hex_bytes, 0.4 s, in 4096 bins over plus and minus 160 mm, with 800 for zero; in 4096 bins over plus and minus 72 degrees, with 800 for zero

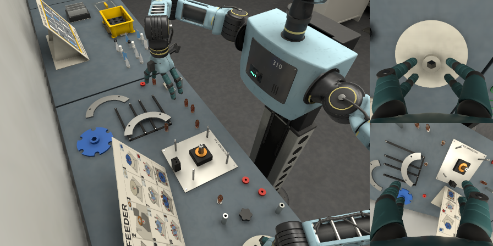R -89 601 696, 0 100 0, 76 0 -65, 112, tips 19 -66 131, 19 66 131, -19 66 131, -19 -66 131. L 239 853 182, 0 100 0, 68 0 -74, 53, tips 19 35 131, 19 -35 131, -19 -35 131, -19 35 131. Base. Camera 1753, -1 76 65, 100 2 0

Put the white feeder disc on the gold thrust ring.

8008008008008008000008008008008008008008008008008008008007FA7F588D80080080084B800800800800800800800800800800800800800800800
